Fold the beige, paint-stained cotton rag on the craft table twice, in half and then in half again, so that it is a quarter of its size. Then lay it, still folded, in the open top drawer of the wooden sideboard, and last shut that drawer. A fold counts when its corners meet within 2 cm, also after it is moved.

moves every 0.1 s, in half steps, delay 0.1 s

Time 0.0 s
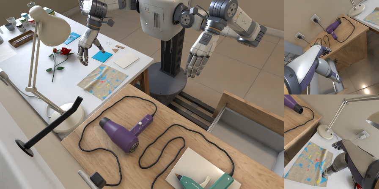C551 R428633421500600500435500424096t515488623i521606624m504606625r487607622l472604602e410609512 L545624386500600500565500576096t515512623i521394624m504394625r487393622l472396602e621624433

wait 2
Li501500500r500511501l500502501
Li502500500m501500500r500542494l502524507
Li502500500m502500500r502563467l506554496
Lr503550448l507560468
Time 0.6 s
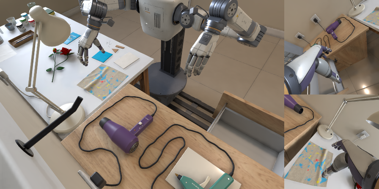C551 R428633421500600500435500424096t515488623i521606624m504606625r487607622l472604602e410609512 L545624386500600500565500576096t515512623i523395624m505394625r487424620l473412608e621624433

Ll505537455
Ll501511465
Ll500500486
Lr500499495l500499494
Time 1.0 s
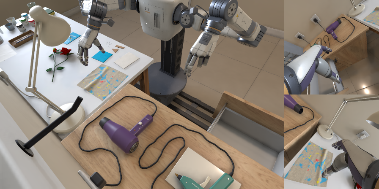C551 R428633421500600500435500424096t515488623i521606624m504606625r487607622l472604602e410609512 L545624386500600500565500576096t515512623i523394624m506394625r490461571l478462564e621624433

hold
Ri501500500r500489501l500498501 Lr500500498
Ri502500500m501500500r500458494l502476507 Lr500500499
Ri502500500m502500500r502437467l506446496
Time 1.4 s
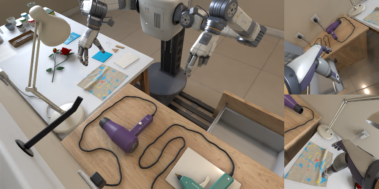C551 R428633421500600500435500424096t515488623i522605624m504606625r487599622l472602603e410609512 L545624386500600500565500576096t515512623i523394624m506394625r490460567l479461560e621624433

Rm502500500r503450448l507440468
Rl505462455
Rr501497480l501489465
Rl500500486
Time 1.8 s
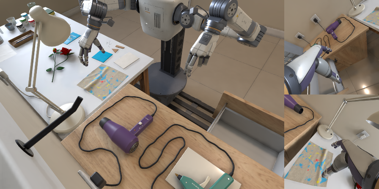C551 R428633421500600500435500424096t515488623i523606624m506606625r490539572l479537570e410609512 L545624386500600500565500576096t515512623i523394624m506394625r490460566l479461560e621624433

Rr500500498l500502495
Rr500501496l501501497
hold
Rr500500498l500500499
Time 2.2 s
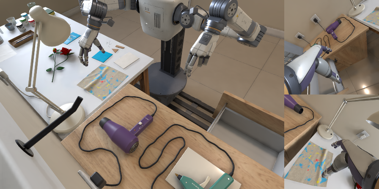C551 R428633421500600500435500424096t515488623i523606624m506606625r490540568l479539560e410609512 L545624386500600500565500576096t515512623i523394624m506394625r490460566l479461560e621624433

Rr500500499
hold
hold
hold
Le500500500
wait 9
R499502501t500502501i500497501m500498500 L489506502t500498501i500503501m500502500
R494504503t500512501i500485501m500488500 L473512506t500488501i500515501m500512500e510462513
R490508507499498499500t500511501 L450520511t500489501e415598427
R486512511497498497500t500513501i501489500m500488500 L433526516t500487501i501511500m500512500e429578430
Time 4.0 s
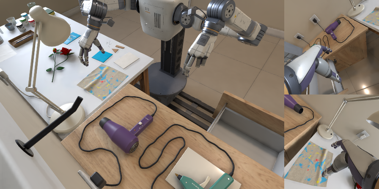C551 R428633421500600500435500424094t515492624i523600626m506602625r490540566l479539560e409609512 L542625386500600500566500575094t515508624i523400626m506398625r490460566l479461560e621621434

R486514508497496497500t500512500i501490500m500488500e487506512 L389536522t500488500i501510500m500512500e427530434
R481516509497496497500t500512500i500489500m500488500e482516519 L360540530t500488500i500511500m500512500
R480514514496498498500t500511500i500489500m500488500 L348546536t500489500i500511500m500512500
R481516512496498498500t500511500i500488500m500488500 L346548538t500489500i500512500m500512500
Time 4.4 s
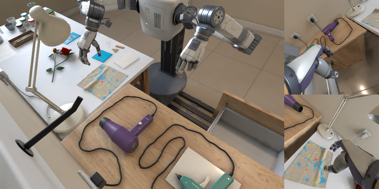C551 R425636423502600498436500423061t515508625i524583626m506586625r490540566l479539560e406612516 L533631388499600502565500576061t515492625i524417626m506415625r490460566l479461560e614630426

R480520511497496497500t500510500i500489500m500488500 L376544529t500490500i500510500m500512500
R483518511497496497500t500509500i500494500m500495500 L405540521t500491500m500505500
R484516512496498498500t500503500i500497500m500495500 L409534523500498503500t500497500m500505500
R481522512496498498500t500503500 L403532523501496504500t500497500i500501500
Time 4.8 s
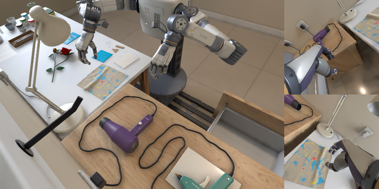C551 R421639425504600496438499421036t515521625i524570626m506572625r490540566l479539560e402615521 L505640394500600500565500576036t515479625i524430626m506428625r490460566l479461560e593634413

R480526511497498497500t500503499i500497499m500497499l500500499 L402528521503496506500t500497499i500503499m500503499
R480528511497496497500t500510498i499495499m500495499r500500498l500500498 L402524521503496506500t500490498i500505499m500505499r500500498l500500498
R483528511t500501500i500501500m501500500r499500500l501500500 L405522521503496506500t500499500i500499500m501500500r499500500l501500500
R481530512497498497500m500501501r500500501 L403522523503496509500i500498501r500500501
